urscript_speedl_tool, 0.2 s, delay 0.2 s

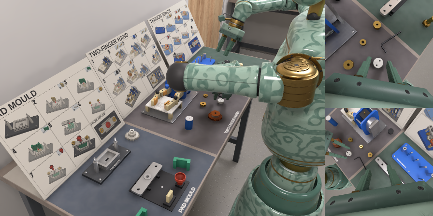R 285 583 1271, -39 89 -24, -51 1 86, 45. L 260 703 1059, 0 87 50, 100 0 1, 44. Base. Camera 1539, 0 58 81, 100 0 0

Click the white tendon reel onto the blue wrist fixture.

speedl(in_tool([0.000, 0.000, 0.000, 0.00, 0.00, 0.00]), a=5) # right
rq_move(151) # right
speedl(in_tool([-0.004, 0.001, 0.008, 0.00, 0.00, 0.00]), a=5) # left
rq_move(154) # left
set_base([0.000, 0.000, 0.00])
